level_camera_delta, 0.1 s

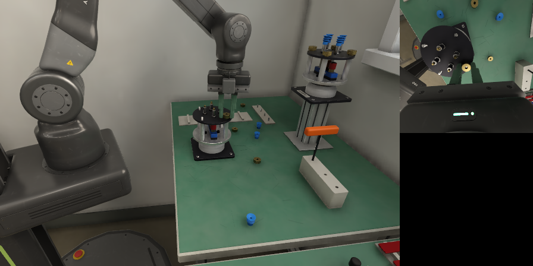R 76 294 610, 0 100 0, 100 0 -10, 21. Base. Camera 1259, 0 51 86, 100 1 0

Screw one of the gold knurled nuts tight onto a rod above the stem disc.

R501499500500560500480 B500500500
